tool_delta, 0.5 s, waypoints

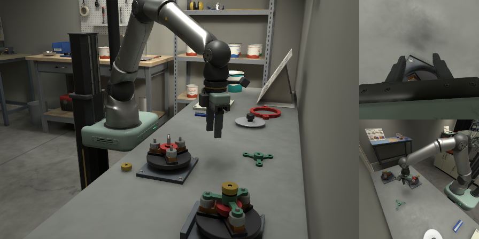R 103 310 864, 0 100 0, 27 0 -96, 52. Base. Camera 1271, 0 30 95, 100 0 0

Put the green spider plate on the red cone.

R641507556500501490500 B500500500
